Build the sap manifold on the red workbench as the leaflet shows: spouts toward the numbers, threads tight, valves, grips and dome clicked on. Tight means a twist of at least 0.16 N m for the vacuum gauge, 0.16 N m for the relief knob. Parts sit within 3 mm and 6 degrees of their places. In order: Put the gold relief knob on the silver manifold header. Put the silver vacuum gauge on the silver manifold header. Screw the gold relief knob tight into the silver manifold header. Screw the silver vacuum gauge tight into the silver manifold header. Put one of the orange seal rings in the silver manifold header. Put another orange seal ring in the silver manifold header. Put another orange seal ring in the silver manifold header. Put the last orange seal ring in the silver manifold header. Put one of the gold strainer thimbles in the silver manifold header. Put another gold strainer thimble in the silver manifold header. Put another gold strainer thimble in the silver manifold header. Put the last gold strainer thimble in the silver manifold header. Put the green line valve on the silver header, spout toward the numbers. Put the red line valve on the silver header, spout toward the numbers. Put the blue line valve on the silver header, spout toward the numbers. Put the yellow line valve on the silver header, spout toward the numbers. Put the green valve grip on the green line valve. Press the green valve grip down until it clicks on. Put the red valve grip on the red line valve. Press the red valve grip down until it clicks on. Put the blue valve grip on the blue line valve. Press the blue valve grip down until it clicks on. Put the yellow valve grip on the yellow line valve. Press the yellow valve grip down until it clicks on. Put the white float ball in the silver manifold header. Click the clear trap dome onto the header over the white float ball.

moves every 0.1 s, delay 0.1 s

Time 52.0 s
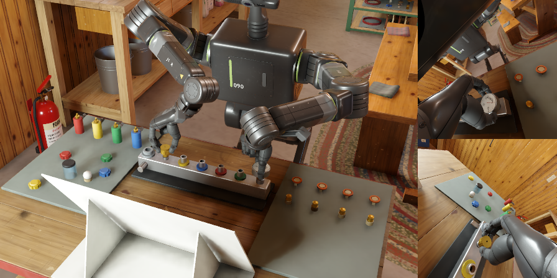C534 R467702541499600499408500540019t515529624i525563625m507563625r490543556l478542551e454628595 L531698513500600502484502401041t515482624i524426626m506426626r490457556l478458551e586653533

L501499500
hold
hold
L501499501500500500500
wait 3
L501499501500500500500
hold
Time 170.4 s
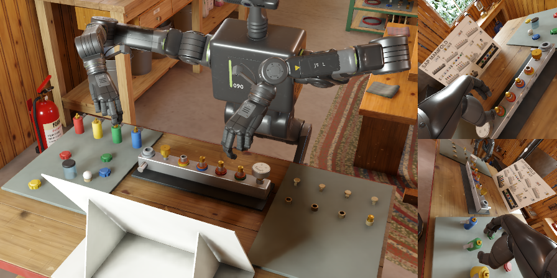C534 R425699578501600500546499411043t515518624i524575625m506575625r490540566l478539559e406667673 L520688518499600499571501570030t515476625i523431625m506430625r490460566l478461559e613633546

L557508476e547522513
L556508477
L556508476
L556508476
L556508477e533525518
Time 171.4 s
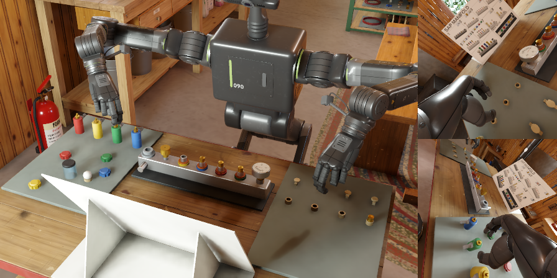C534 R425699578501600500546499411043t515518624i524575625m506575625r490540566l478539559e406667673 L575697495499600499571501570030t515476625i523431625m506430625r490460566l478461559e650658561

L553509478
L546511480
L535513485
L522516491
L510515496
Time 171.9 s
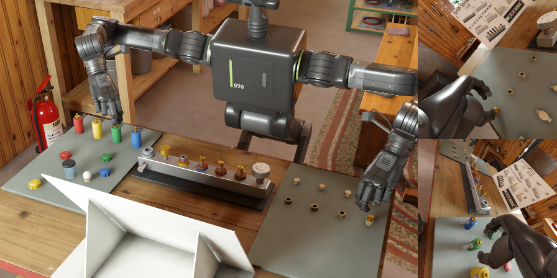C534 R425699578501600500546499411043t515518624i524575625m506575625r490540566l478539559e406667673 L598704484499600500571501570030t515476625i523431625m506430625r490460566l478461559e656666566

L503510499
L501506501
L500504501
hold
hold
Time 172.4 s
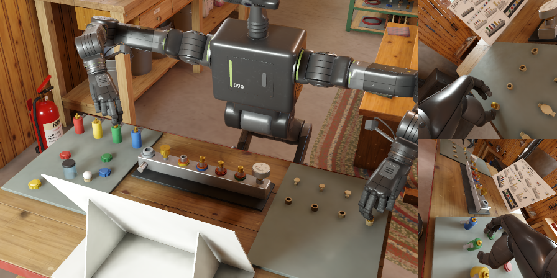C534 R425699578501600500546499411043t515518624i524575625m506575625r490540566l478539559e406667673 L599708484499600499571501570030t515476625i523431625m506430625r490460566l478461559e656667566

L500499501
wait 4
L499499501
hold
hold
hold
L501505503
L502512506
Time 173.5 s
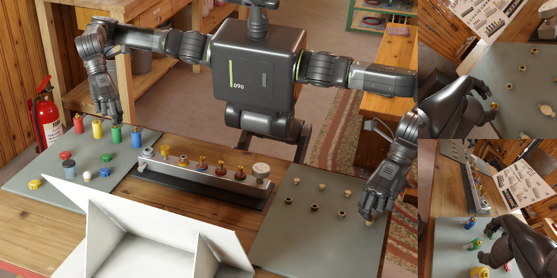C534 R425699578501600500546499411043t515518624i524575625m506575625r490540566l478539559e406667673 L599708484499600499571501570030t515476625i523431625m506430625r490460566l478461559e656667566

L502515505
L501511503
L500506501
hold
hold
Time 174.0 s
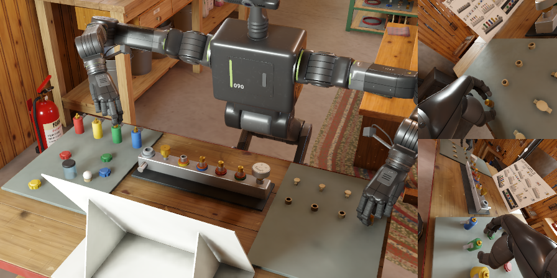C534 R425699578501600500546499411043t515518624i524575625m506575625r490540566l478539559e406667673 L599714485500600499571501570030t515476625i523431625m506430625r490460566l478461559e657669567

hold
L501498498
L501498496
hold
hold
hold
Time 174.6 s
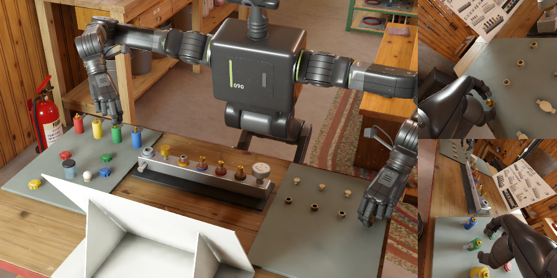C534 R425699578501600500546499411043t515518624i524575625m506575625r490540566l478539559e406667673 L599714484499600499571501570030t515476625i523431625m506430625r490460566l478461559e657669567

Lt500496500i500502500m501503500
Lt500494500i500504500m501505500
Lt500494500i500504500m500505500
Lt500495500i500504500m500505500
Lt500495500i500504500m500505500
Lt500495500i500504500m500505500
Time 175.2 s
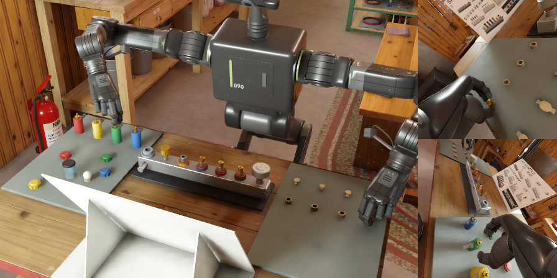C534 R425699578501600500546499411043t515518624i524575625m506575625r490540566l478539559e406667673 L599714484500600499571501570016t515468625i523436625m507438625r490460566l478461559e657669567

Lt500495500i500505500m500505500
Lt500495500i500505500m500505500
Lt500500499i500505500m500501500
Lt500497499i500501500m500502499
Lt501488496i499503498m499506497r500500499l501500499
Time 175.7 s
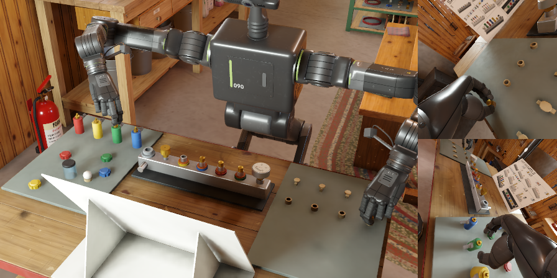C534 R425699578501600500546499411043t515518624i524575625m506575625r490540566l478539559e406667673 L599714484499600499571501570010t515466625i524442626m507441626r490460566l478461559e657669567

Lt502480493i499506497m499509495r500500497l501500497
Lt502482494i499507497m499509496
Lm500509496r500500497l500500497
L500497500t501485495r500500497l500500498
L500488500r500500497l500500498e498495500
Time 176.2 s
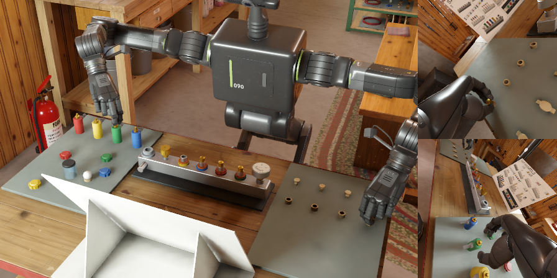C534 R425699578501600500546499411043t515518624i524575625m506575625r490540566l478539559e406667673 L599714484500600499571501570006t515462624i524442625m506441626r490460562l479461556e657669567

L498478501r500500497l501499498e498493499
L491464505e497490498
L482458509m499510496r500499497l500499498e495487496
L468457514
L458466518
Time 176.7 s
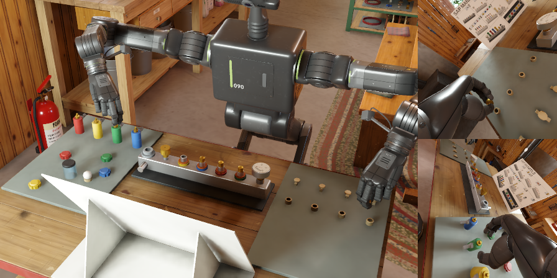C534 R425699578501600500546499411043t515518624i524575625m506575625r490540566l478539559e406667673 L595700486499600499571501570006t515463624i524442625m506441626r490459558l479459553e656665566

L450476522r499499498l500499498
L448484523
L446489524r500499499e483479487
L446494524r500498499e480477486
L446495524e477476485
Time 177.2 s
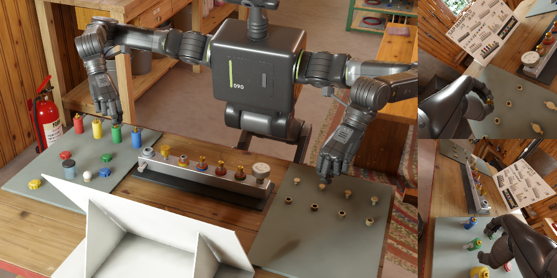C534 R425699578501600500546499411043t515518624i524575625m506575625r490540566l478539559e406667673 L567690498500600499571501570006t515463624i524442625m506442626r490458556l478458551e647653559

L447497523e474477484
L446497524t500485495e470477483
L447498524e467477484
L446497524e464476485
L446497524e460476486
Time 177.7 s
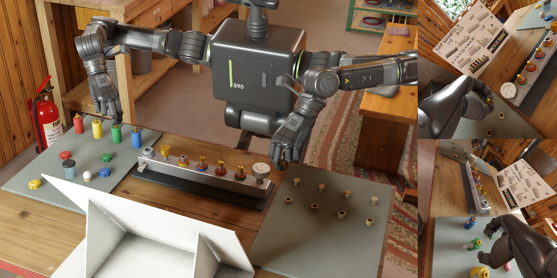C534 R425699578501600500546499411043t515518624i524575625m506575625r490540566l478539559e406667673 L542689508500600499571501570006t515463624i524442625m506442626r490457555l478458551e635644552

L447496524e456477487
L447497524e453479489
L447497524e451481491
L448498523e449483494
L447497523e448485496
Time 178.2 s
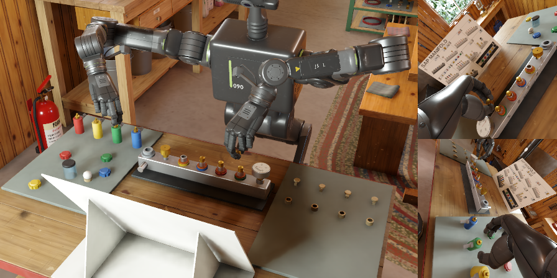C534 R424699578501600500546499411043t515518624i524575625m506575625r490540566l478539559e406667673 L515688520500600499571500570006t515463624i524442625m506442626r490457555l478458551e613633546

L447497524e446487499
L447498524e445489502
L449500524t500484494i498507498m500510495e445493504
L456507521t500485495e452498504
L465514516e461502503
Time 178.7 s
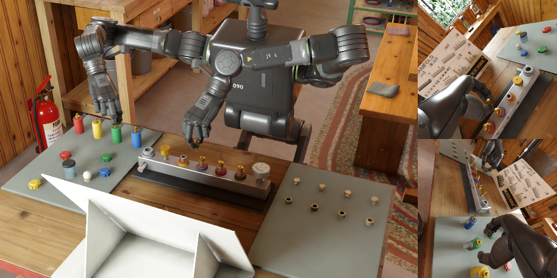C534 R424699578501600500546499411043t515518624i524575625m506575625r490540566l478539559e406667673 L488688531500600499571500570006t515463624i523442625m506442626r490457555l478458551e586626546

L480518509t500484494
L491516504t500484494i499506498
L499513502
L501509501
L501504500
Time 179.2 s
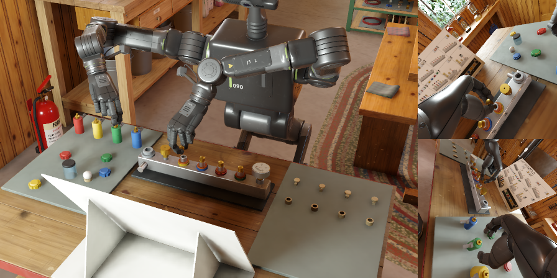C534 R425699578501600500546499411043t515518624i524575625m506575625r490540566l478539559e406667673 L480697535500600499571501570006t515463624i524443625m506442626r490457555l478458551e574629546

L501502501
hold
L502500501
hold
hold
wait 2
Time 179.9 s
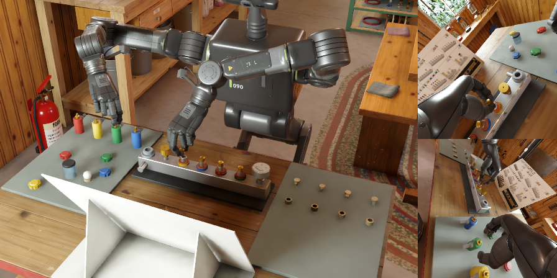C534 R424699578501600500546499411043t515518624i524575625m506575625r490540566l478539559e406667673 L480698535500600499571501570006t515463624i524443625m506442626r490457555l478458551e574629546

hold
L502498500
hold
hold
L502499501
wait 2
L502500501
L503502502
L503504503
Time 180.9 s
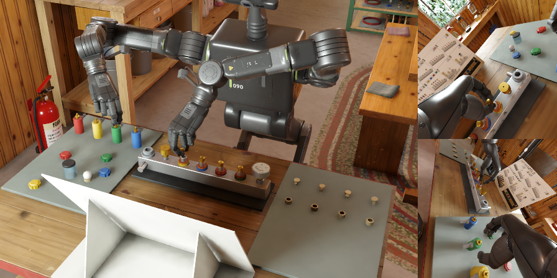C534 R424699578501600500546499411043t515518624i524575625m506575625r490540566l478539559e406667673 L480698535500600499571501570006t515463624i524443625m506442626r490457555l478458551e574629545

L502504502
L502504501
L502505501
L501505501
L501503500
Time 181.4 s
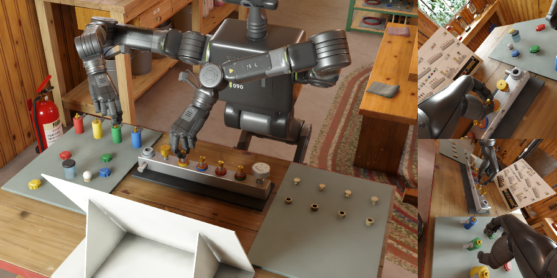C534 R424699578501600500546499411043t515518624i524575625m506575625r490540566l478539559e406667673 L481700536500600499571501570006t515463624i524443625m506442626r490457555l478458551e574630545

L501501500
hold
Lt499484494i498507497
Lt500482493i498508497m500511495
Lt500479492i498509497
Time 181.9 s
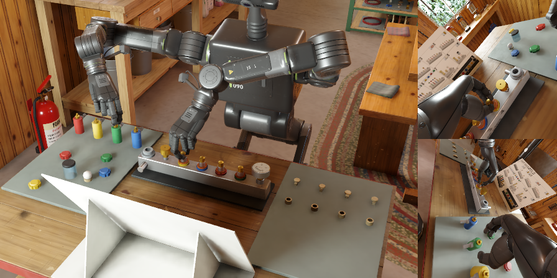C534 R424699578501600500546499411043t515518624i524575625m506575625r490540566l478539559e406667673 L481701535499600499571501570006t515463624i523443625m506442625r490457555l478458551e574630545

Lt501478491m499512494
R504504501
R507511501
R506517501
R503518500
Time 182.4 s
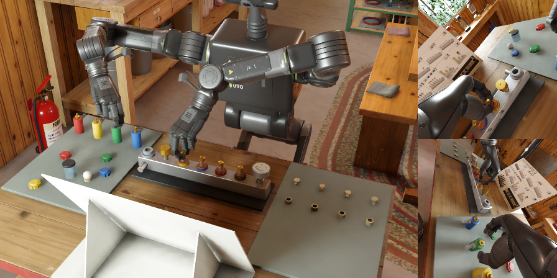C534 R426703578501600500546499411043t515518624i524575625m506575625r490540566l478539559e406668674 L481701535500600499571501570005t515463624i523443625m505442625r490457555l478458551e574630545

R502516500
R502511500
R501505501
R501501501
hold
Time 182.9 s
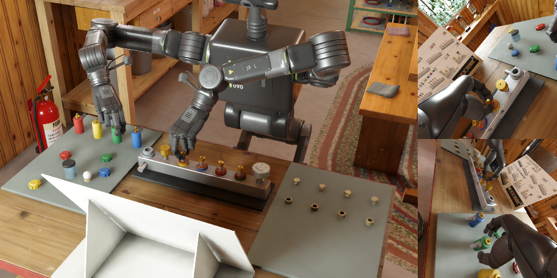C534 R426709578501600500546499411043t515518624i524575625m506575625r490540566l478539559e406670675 L481701535500600499571501570005t515463624i523443625m505442625r490457555l478458551e574630545

hold
Rt500502500i500499500m501498500 Lt500483494i499508497m500510496
Rt500507500i500493500m501493500 Lt500493498i500503499m500504499
Rt500511500i500489500m500488500 Lt500501500i500499500m500499500
Rt500510500i500489500m500489500 Lt500501500
Rt500508500i500496500m500495500 Lt500501500i499498500m500498500
